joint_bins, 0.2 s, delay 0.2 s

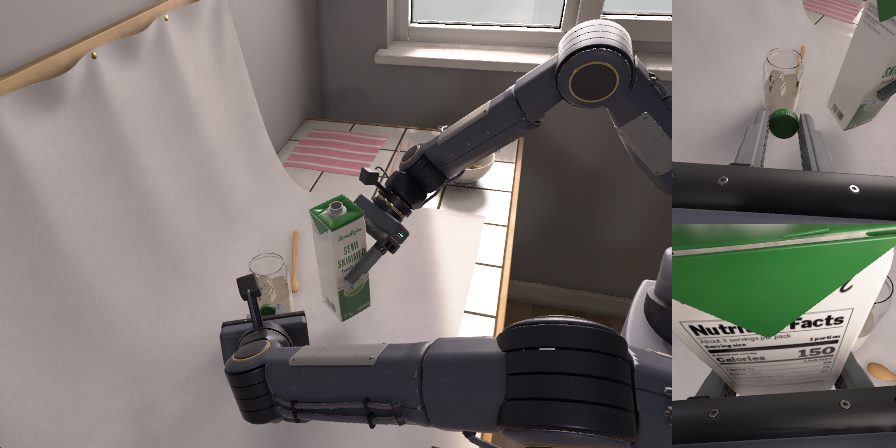R joints -26 52 -39 89 92 46 60, 646 -59 153, 53 63 -58, 78 -62 3, 67. L joints 14 54 11 62 44 51 78, 700 119 190, 40 -81 -44, -90 -44 0, 26. Torso joints 505. Camera 393 630 769, 28 -76 -58, -95 -31 -5

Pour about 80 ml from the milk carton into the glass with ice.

123 143 107 104 108 120 162 128 128 128 128 128 128 128 128 30 127
